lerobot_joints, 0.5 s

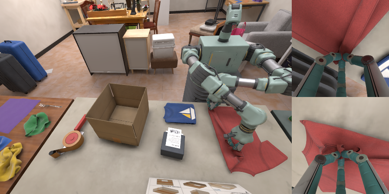R joints 103 1 -120 65 -93 76 50, 609 11 834, 14 1 -99, -97 23 -13, 2, tips 0 -7 147, 9 6 146, -7 6 146. L joints 95 4 -99 119 -119 96 62, 327 -48 832, 0 0 -100, 92 -39 0, 4, tips 0 15 144, 8 0 145, -7 1 146. Torso joints 267. Base. Camera 965 -385 1561, -69 -13 -71, -12 99 -7
{"right_j1.pos": 102.5, "right_j2.pos": 0.7, "right_j3.pos": -120.2, "right_j4.pos": 64.7, "right_j5.pos": -92.9, "right_j6.pos": 76.3, "right_j7.pos": 50.2, "right_grip.pos": 1, "right_thumb_x.pos": 0.0, "right_thumb_y.pos": -6.7, "right_thumb_z.pos": 146.8, "right_index_x.pos": 8.7, "right_index_y.pos": 6.1, "right_index_z.pos": 146.3, "right_middle_x.pos": -6.9, "right_middle_y.pos": 6.3, "right_middle_z.pos": 146.2, "left_j1.pos": 95.1, "left_j2.pos": 4.3, "left_j3.pos": -99.4, "left_j4.pos": 118.7, "left_j5.pos": -119.0, "left_j6.pos": 95.6, "left_j7.pos": 62.2, "left_grip.pos": 3, "left_thumb_x.pos": 0.0, "left_thumb_y.pos": 15.4, "left_thumb_z.pos": 143.5, "left_index_x.pos": 8.1, "left_index_y.pos": 0.1, "left_index_z.pos": 145.2, "left_middle_x.pos": -7.0, "left_middle_y.pos": 0.7, "left_middle_z.pos": 145.8, "t1.pos": 267.1, "forward.pos": 0.0, "left.pos": 0.0, "turn_left.pos": 0.0}

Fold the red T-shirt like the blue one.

{"right_j1.pos": 103.9, "right_j2.pos": 3.7, "right_j3.pos": -120.3, "right_j4.pos": 67.6, "right_j5.pos": -93.0, "right_j6.pos": 76.2, "right_j7.pos": 49.8, "right_grip.pos": 24, "right_thumb_x.pos": 0.0, "right_thumb_y.pos": 20.9, "right_thumb_z.pos": 127.2, "right_index_x.pos": -22.8, "right_index_y.pos": -13.6, "right_index_z.pos": 118.6, "right_middle_x.pos": 24.3, "right_middle_y.pos": -13.4, "right_middle_z.pos": 118.0, "left_j1.pos": 95.4, "left_j2.pos": 2.4, "left_j3.pos": -98.8, "left_j4.pos": 116.8, "left_j5.pos": -118.3, "left_j6.pos": 95.9, "left_j7.pos": 61.9, "left_grip.pos": 18, "left_thumb_x.pos": 0.0, "left_thumb_y.pos": -3.9, "left_thumb_z.pos": 132.2, "left_index_x.pos": -24.5, "left_index_y.pos": 14.0, "left_index_z.pos": 118.3, "left_middle_x.pos": 25.4, "left_middle_y.pos": 14.7, "left_middle_z.pos": 117.2, "t1.pos": 267.1, "forward.pos": 0.0, "left.pos": 0.0, "turn_left.pos": 0.0}
